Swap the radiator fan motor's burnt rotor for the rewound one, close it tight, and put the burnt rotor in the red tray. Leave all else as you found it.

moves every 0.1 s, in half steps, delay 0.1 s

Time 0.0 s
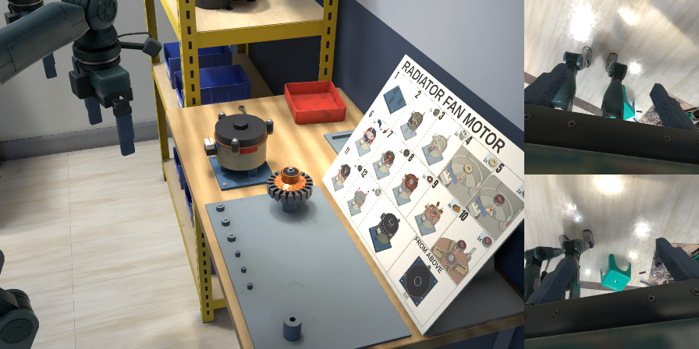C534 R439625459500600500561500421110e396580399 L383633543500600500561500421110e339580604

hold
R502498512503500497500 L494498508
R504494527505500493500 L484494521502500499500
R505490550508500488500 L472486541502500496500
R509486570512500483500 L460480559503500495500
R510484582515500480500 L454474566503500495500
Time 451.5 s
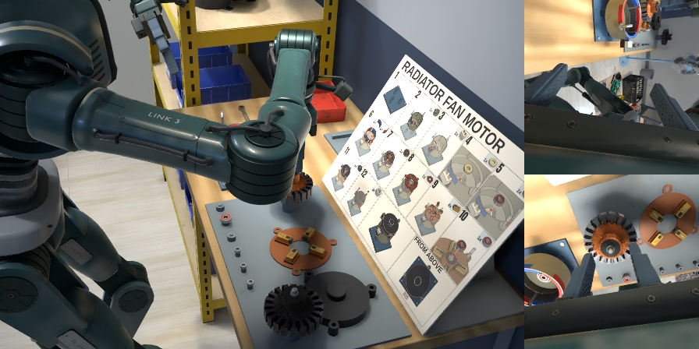C534 R515648476500600498528499404047e501599403 L451634552541559430495425434110e354608597

hold
hold
R500502500
R500506500
R500508500
R500510500
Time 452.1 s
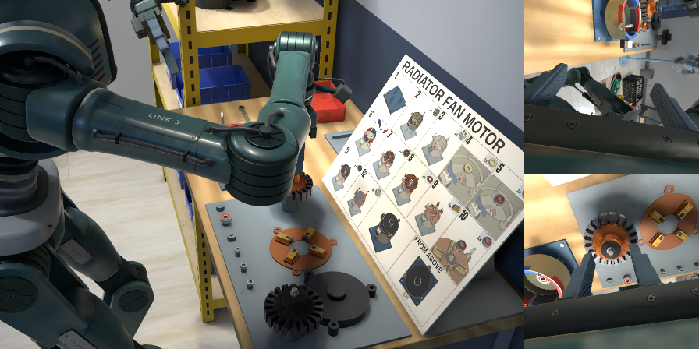C534 R515649476500600499528499404047e501599403 L451634552541559430495425434110e354608597

R500510500
R500512500
R500512503
R500512503503500500500
R498512501
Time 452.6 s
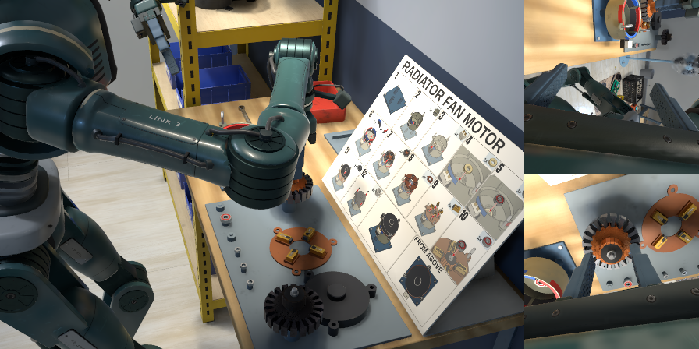C534 R515652476500600499528499404047e501601403 L451634552541559430495425434110e354608597

R499510498
R500510500
R502510499
R502512499500498500503
R502510499
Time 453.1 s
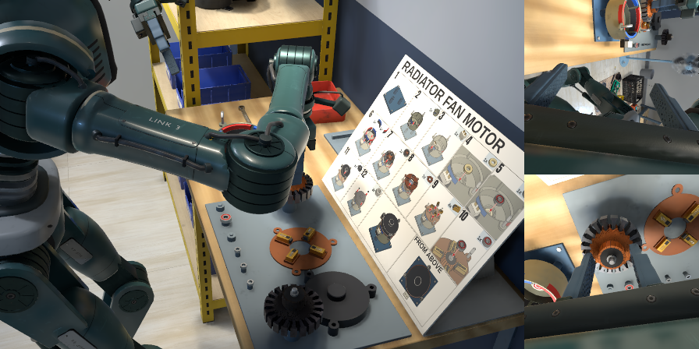C534 R515655476500600500528500404047e500602402 L451634552541559430495425434110e354608597

R500508500500500500495
hold
hold
R500500500
hold
hold
R500500500500500500472
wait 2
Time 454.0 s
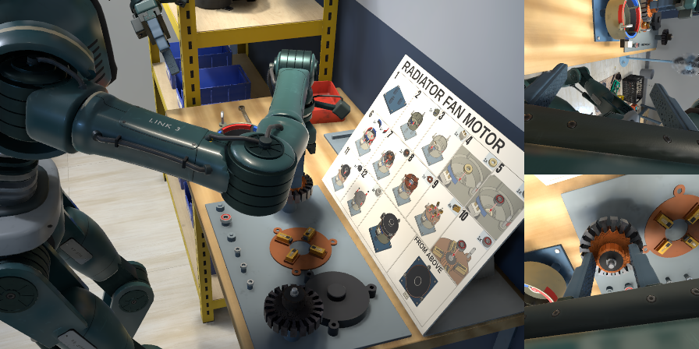C534 R515657476500600500528500404044e500603402 L451634552541559430495425434110e354608597

hold
hold
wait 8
R500494500
R500490500
R500486503
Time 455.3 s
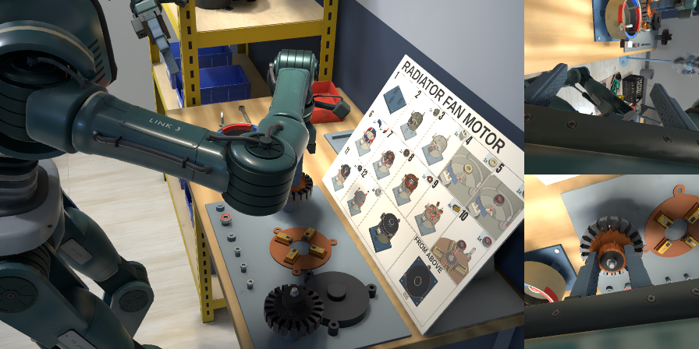C534 R515656476500600500528500404034e500603402 L451634552541559430495425434110e354608597

R498484501
R498482501
R500482500
R500484500
R500482500
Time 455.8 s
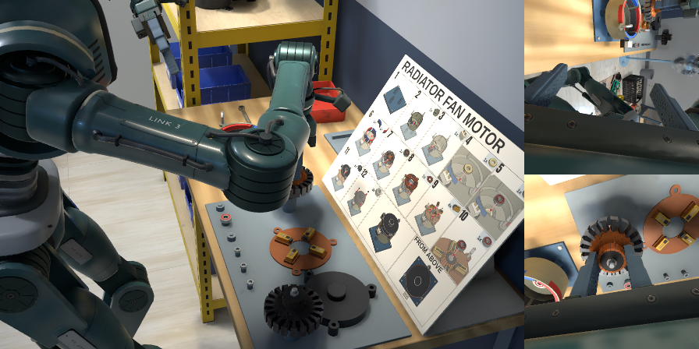C534 R515653476500600500528500404034e500601402 L451634552541559430495425434110e354608597

R500482500
R500484500
R500486500
R500486500
R498486501
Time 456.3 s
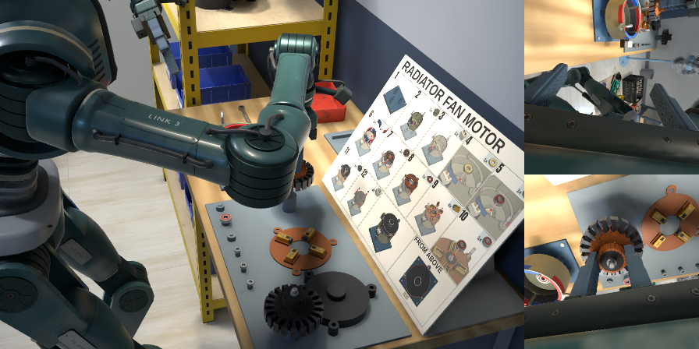C534 R515649476500600500528500404034e501600402 L451634552541559430495425434110e354608597

R497488500
R499492498
hold
R500496500
hold
R500492500
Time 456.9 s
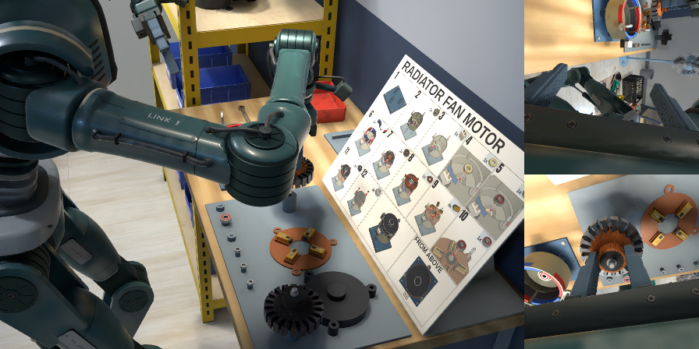C534 R514648476500600500528500404034e501599402 L451634552541559430495425434110e354608597

R500480500
R501464502
R501446504
R500438503
R497438505
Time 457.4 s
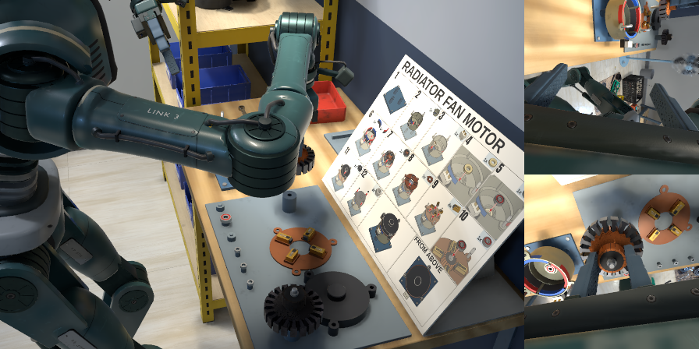C534 R515639476500600500528500404034e501596403 L451634552541559430495425434110e354608597

R489444512
R479450525e508460522
R474456537e507450531
R471464544
R468474547
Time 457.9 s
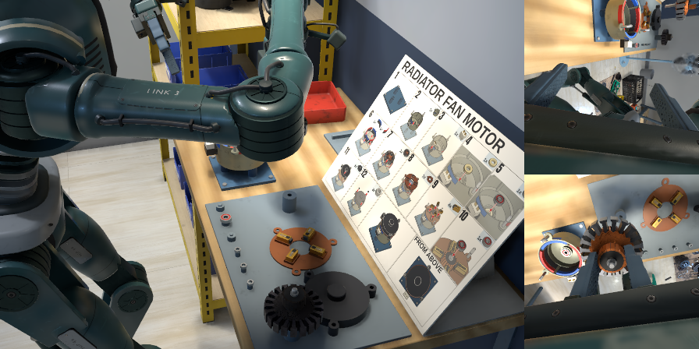C534 R510626482500600500528500404034e503586408 L451634552541559430495425434110e354607597

R467482551
R463490556
R463496559
R462498557
R462496555
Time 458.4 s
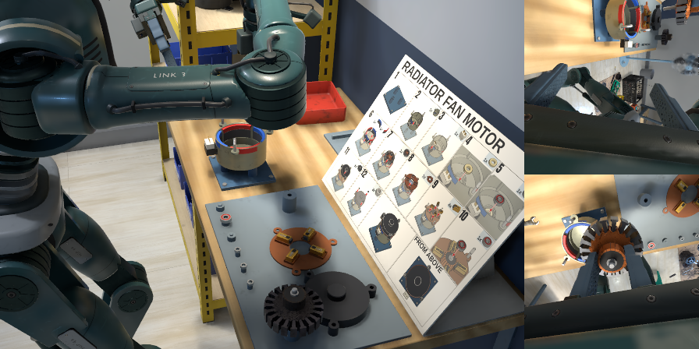C534 R501624497500600500528500404034e504583422 L451634552541559430495425434110e354607597

R462494549
R466498546
R472510541
R480526529
R487540516
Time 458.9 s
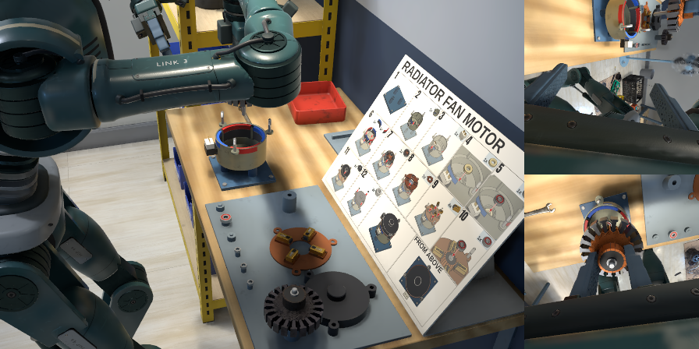C534 R492625509500600500528500404034e503583435 L451634552541559430495425434110e354607597

R494544505
R497544500
R499534498
R499526498
R500514500
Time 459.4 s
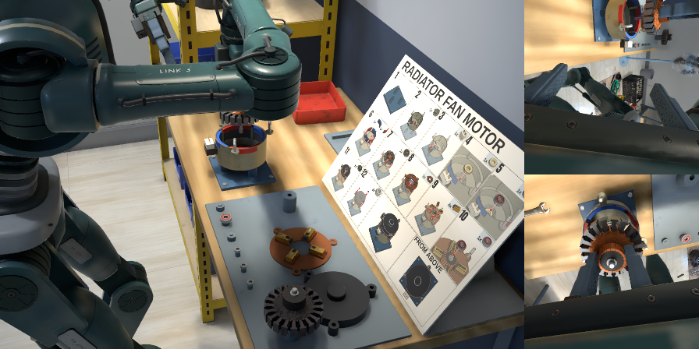C534 R491637510500600500528500404034e503589437 L451634552541559430495425434110e354607597

R500508500
hold
hold
hold
R500498500
R500502500
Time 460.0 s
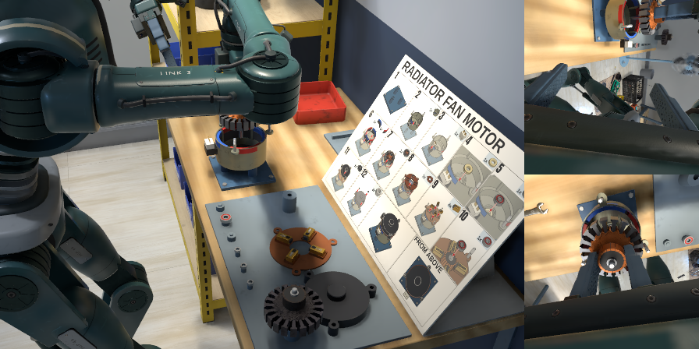C534 R490639510500600500528500404034e503590436 L451634552541559430495425434110e353607597

R500504500
R500504500
R500506500
R500506500
R500506500
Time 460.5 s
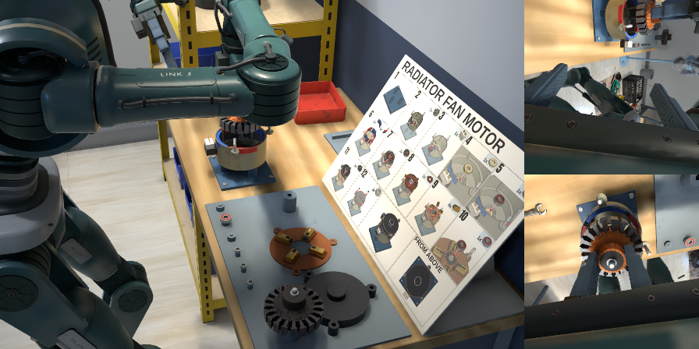C534 R491641510500600500528500404034e503591436 L451634552541559430495425434110e353607597

R500506500
R499506498
R497504500
R498504501
R500504500
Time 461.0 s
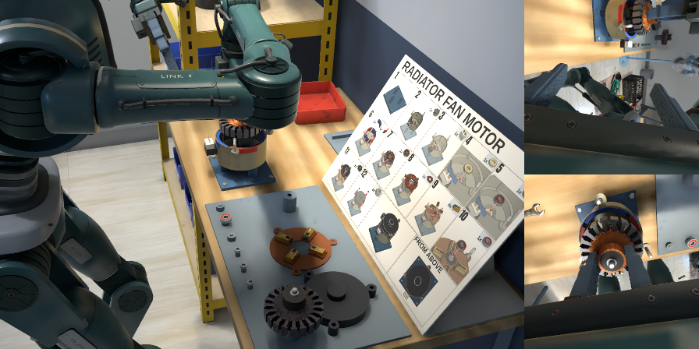C534 R490643510500600500528500404034e503592436 L451634552541559430495425434110e353607597

R502502499
hold
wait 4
R500498500
R498500501
R498502501
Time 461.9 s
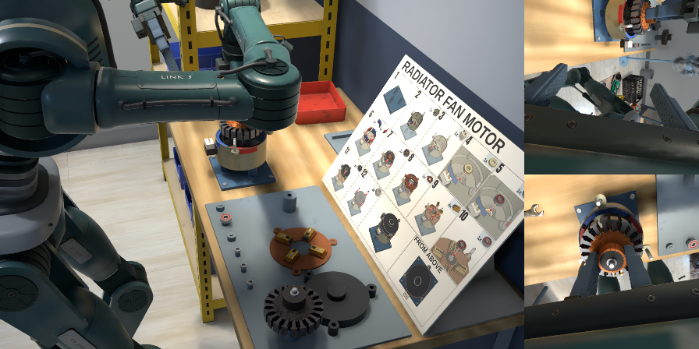C534 R491644510500600500528500404034e503593436 L451634552541559430495425434110e353607597

hold
R500500500
R498502501
R498502501
R498502501
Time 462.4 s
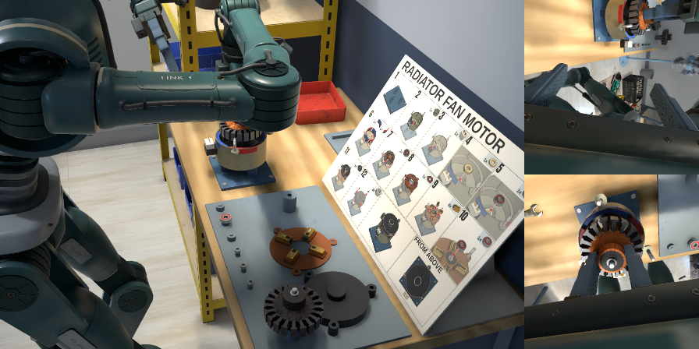C534 R490645510500600500528500404034e503593436 L451634552541559430495425434110e353607597

hold
R500502500
hold
R500502500
R501500502
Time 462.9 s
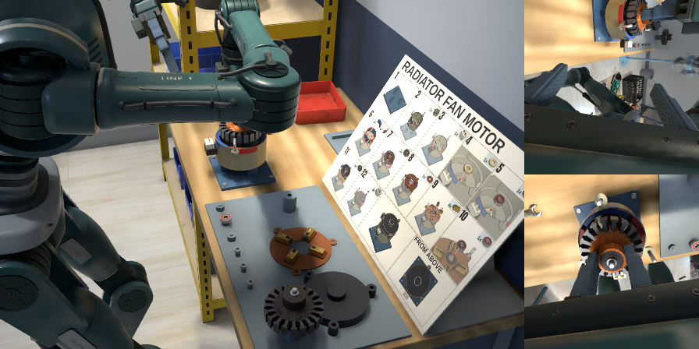C534 R490646510500600500528500404034e503594437 L451634552541559430495425434110e353607597

hold
R500498500
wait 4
R500498500
R500500500
R498500501
R498500501
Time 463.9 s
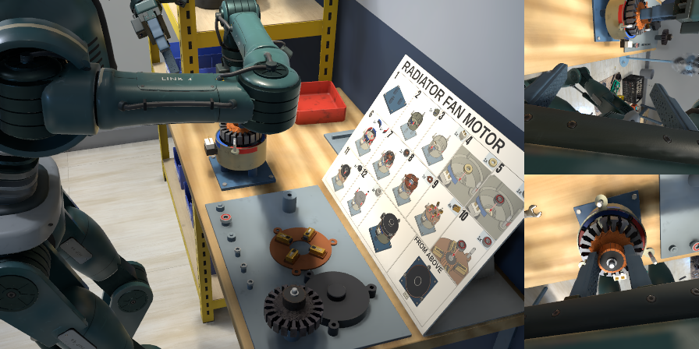C534 R491647510500600500528500404034e503594437 L451634552541559430495425434110e353607597

R499500498
R500502497
hold
R500500500
R500500503
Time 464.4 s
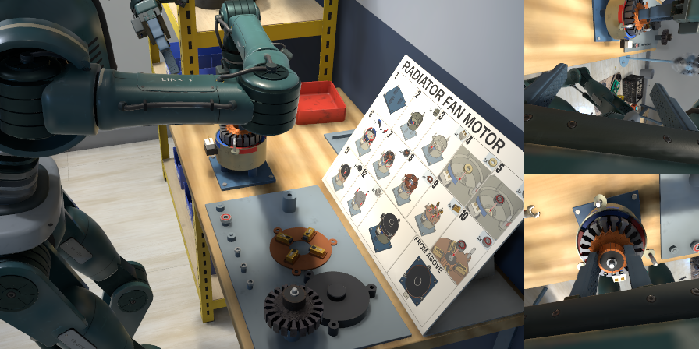C534 R491648510500600500528500404034e503595436 L451634552541559430495425434110e353607597

hold
R498500501
R498502501
hold
R498500501
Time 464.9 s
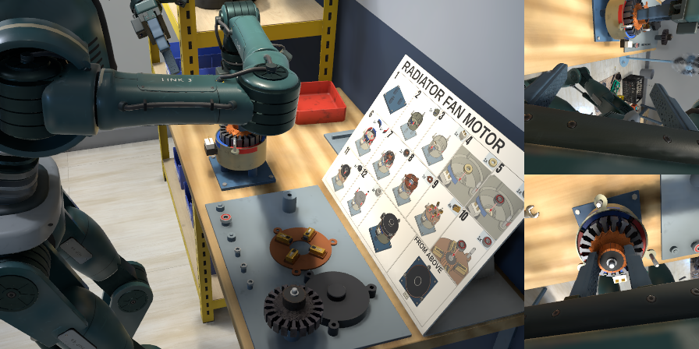C534 R491649510500600499528499404034e503595437 L451634552541559430495425434110e354607597

R500500500
R500502500
hold
R498500501
R498500501
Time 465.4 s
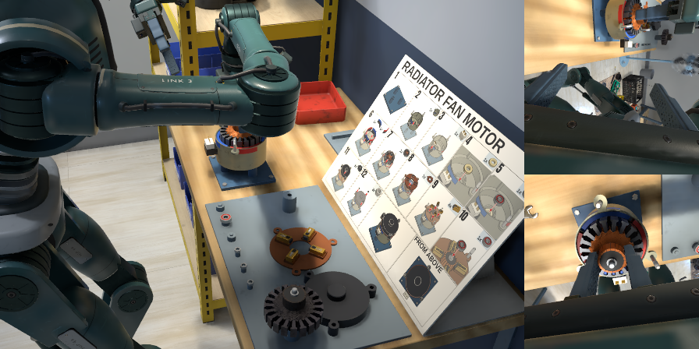C534 R491650510500600500528500404034e503596437 L451634552541559430495425434110e353607597

R497502500
R497502500
R498502501
hold
R498500501
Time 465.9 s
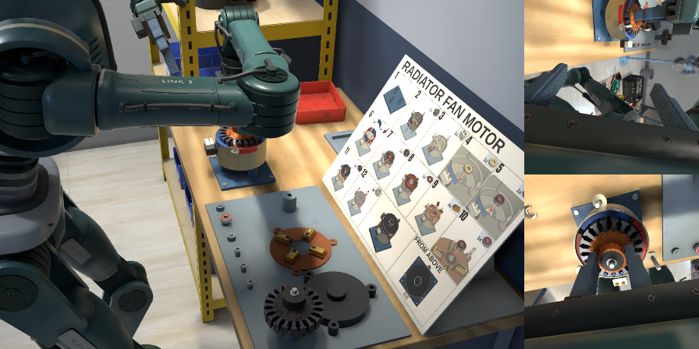C534 R490651510500600499528499404034e503596437 L451634552541559430495425434110e354607597

R498500501
R500500500
R500500500
R500500500
R500500500
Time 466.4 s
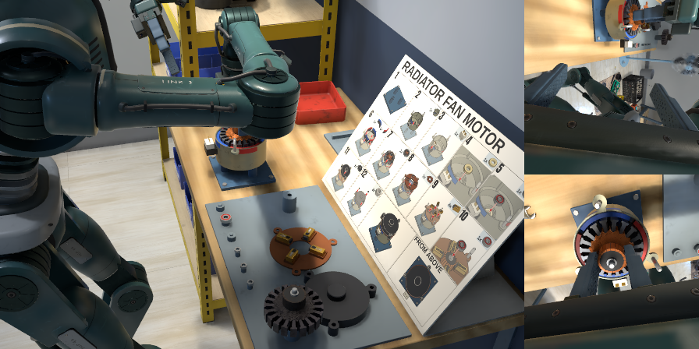C534 R490651510500600500528500404034e503597437 L451634552541559430495425434110e353607597

R500500500
R498502501
hold
R500500500
R501500502
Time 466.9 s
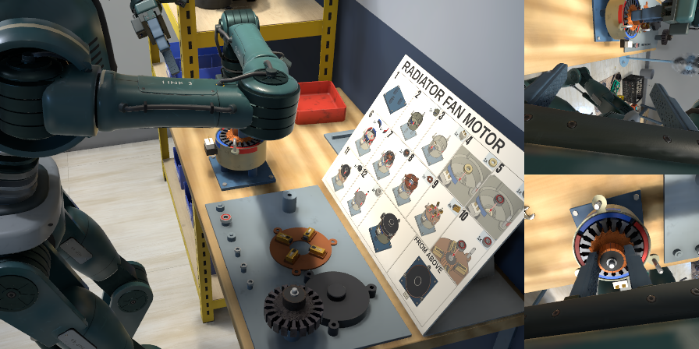C534 R490652510500600499528499404034e503597437 L451634552541559430495425434110e353607597

R501502502
R500500500
R500500500
R500500500
R500500500
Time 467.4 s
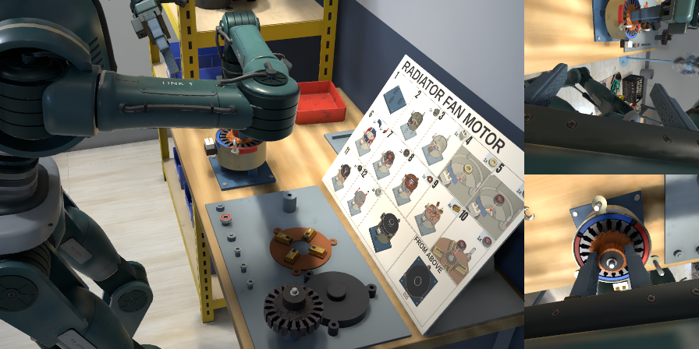C534 R491653510500600500528500404034e503597437 L451634552541559430495425434110e353607597

R500500500
R500500500
R500502500
R500502500
R500502500
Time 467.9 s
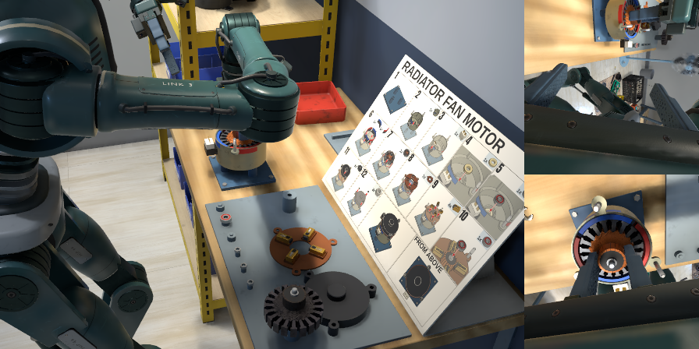C534 R491654510500600500528500404034e502598437 L451634552541559430495425434110e353607597

hold
R500502500
R499504498
hold
R500498500
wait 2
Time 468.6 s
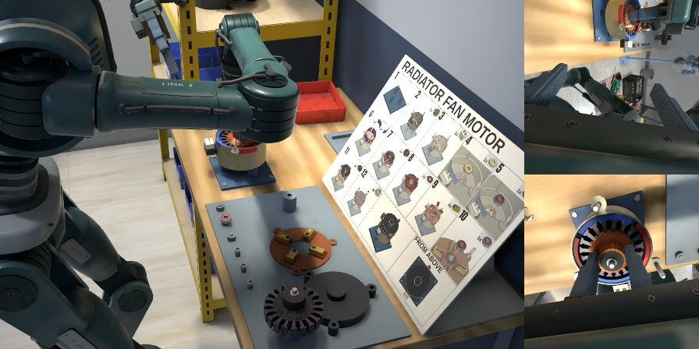C534 R491654510500600500528500404034e503598436 L451634552541559430495425434110e353607597

hold
hold
hold
hold
R499498498
R499500498
R500502500
R500504500
R500506500
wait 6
R498504501
R498500501
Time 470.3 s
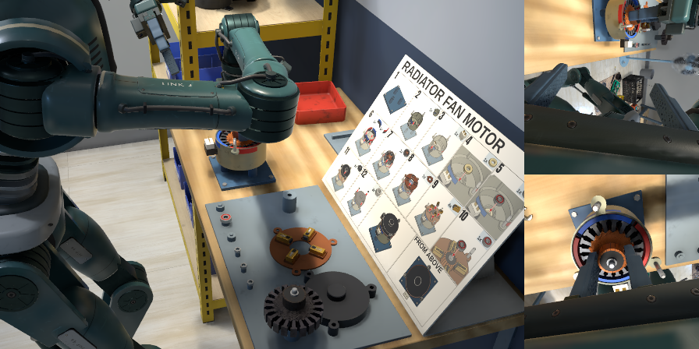C534 R490654510500600500528500404034e502598436 L451634552541559430495425434110e353607597

hold
hold
R500498500
R500498500500500500500
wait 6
R500500500500500500514
R500500500500500500513
hold
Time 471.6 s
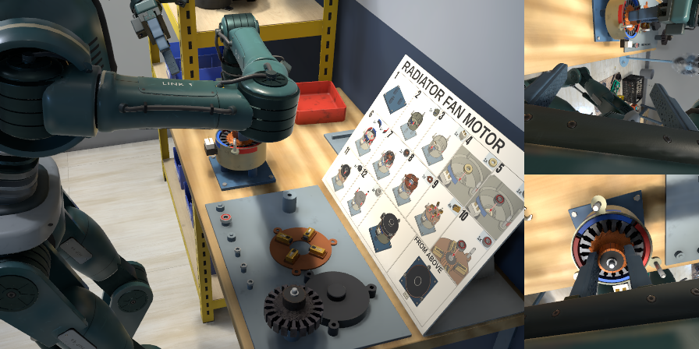C534 R490654510500600499528499404036e502598437 L451634552541559430495425434110e354607597

hold
hold
hold
R500482500
R502462499
R504448489501504502505
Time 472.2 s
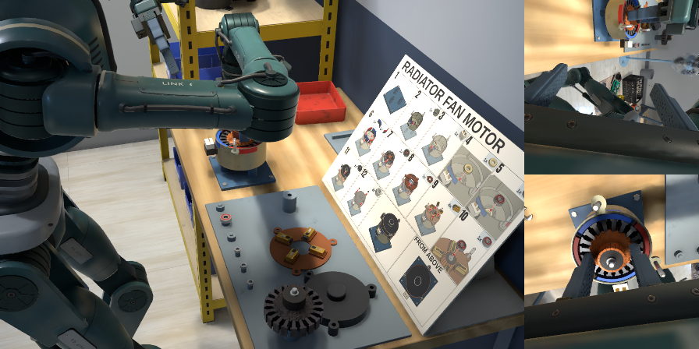C534 R490653510500600499528499404047e503597437 L451634552541559430495425434110e353607597

R511446476501508502514
R522460454500518500500
R532480435500526500512
R536494424500532500500
R535496420500532500515
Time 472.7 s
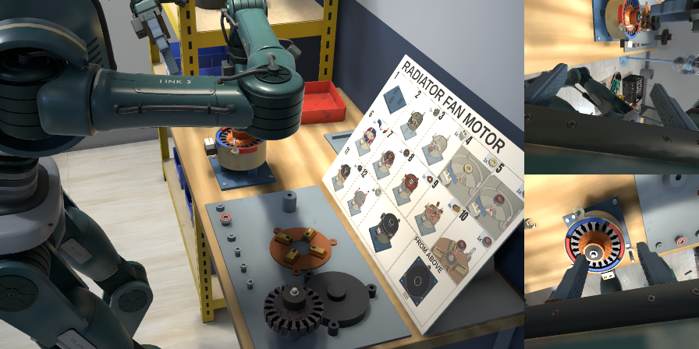C534 R495642501500600500516500401069e504592427 L451634552541559430495425434110e353607597

R534498418500532500500
R535502420500532500510
R535508420498530501500
R533516421498528501503
R533526421500526500500
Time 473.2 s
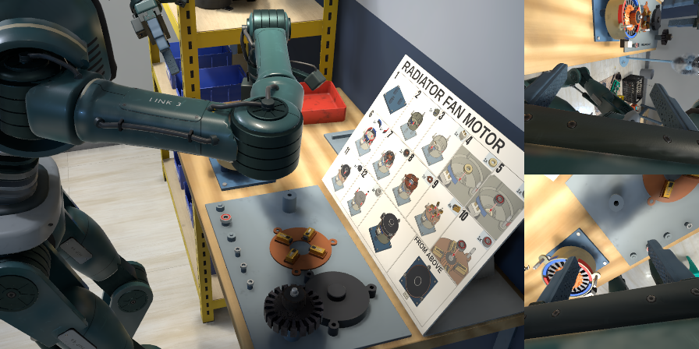C534 R504642480500600501487501401091e502592404 L451634552541559430495425434110e353607597

R533534421499524498504
R532536422497524500500
R532536422498524501504
R533538427500524500500
R532542432500522500500
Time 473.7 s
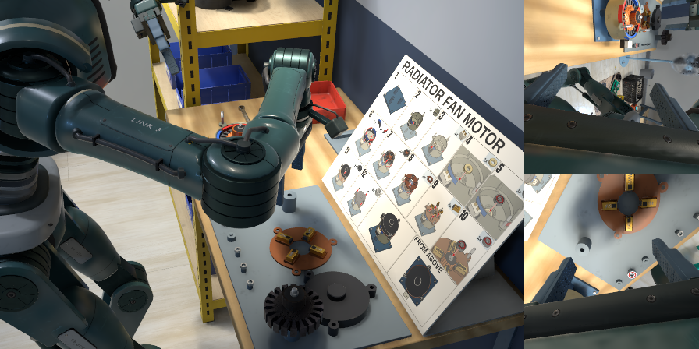C534 R513650458500600500464500407102e494596386 L451634552541559430495425434110e353607597

R526548450500516500500
R517552468500510500500
R510548484
R502538493499500498504
R500526500499500498500
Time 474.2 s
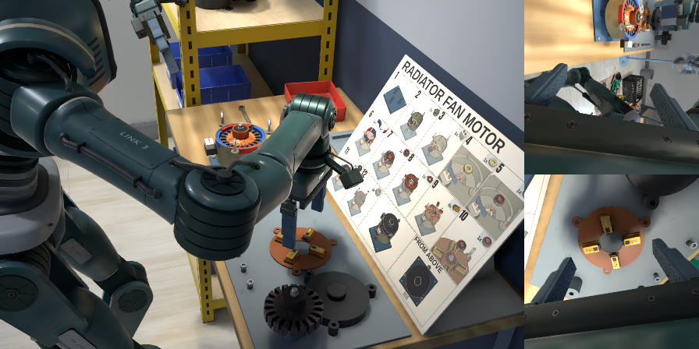C534 R519663447500600500452500412102e489600378 L451634552541559430495425434110e353607597

R500516503
R501508502500500500497
hold
hold
hold
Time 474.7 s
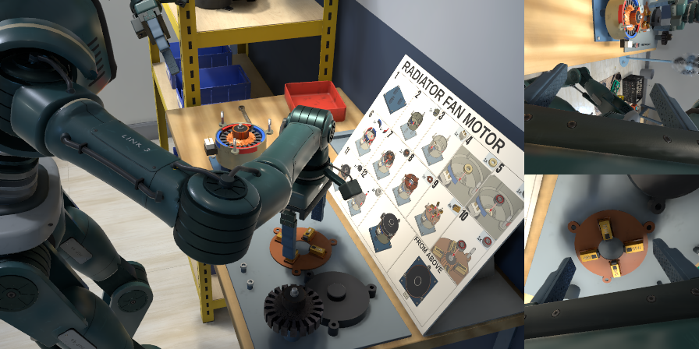C534 R519667447500600500452500412103e489601379 L451634552541559430495425434110e353607597

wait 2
R498500501
R498504501
R500506503
R500506503
R498506501
R496506501
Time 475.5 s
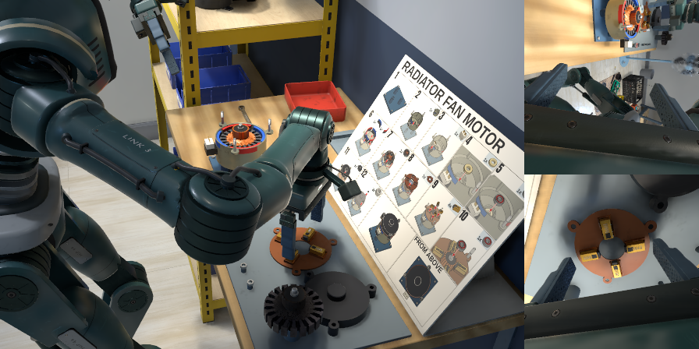C534 R519668447500600500452500412103e489602379 L451634552541559430495425434110e353607597

R496506501
R498506501
R501504502
hold
hold
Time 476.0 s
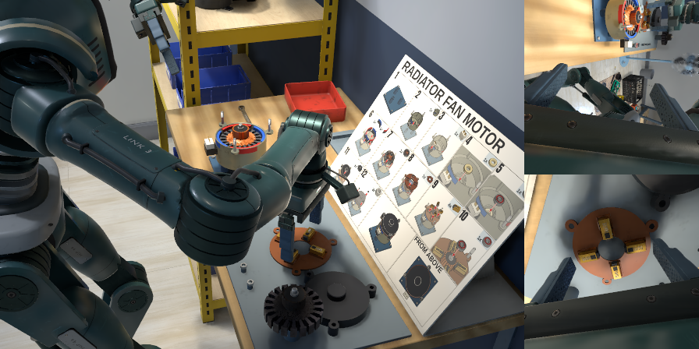C534 R519670447500600500452500412103e489602380 L451634552541559430495425434110e353607597

hold
R500502500
R500506500
R498508501
R497508500
R499508498
R499508498
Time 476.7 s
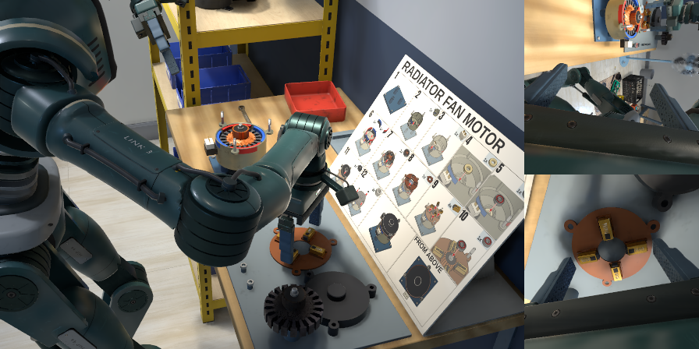C534 R519671448500600500452500412103e489603380 L451634552541559430495425434110e353607597

R499508498
R500508500
hold
hold
R500500500
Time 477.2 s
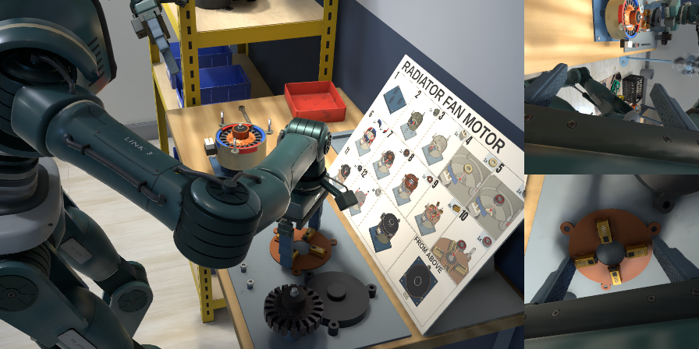C534 R518673447500600500452500412103e489603380 L451634552541559430495425434110e353607597

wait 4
R500502500
hold
R500504500
hold
hold
hold
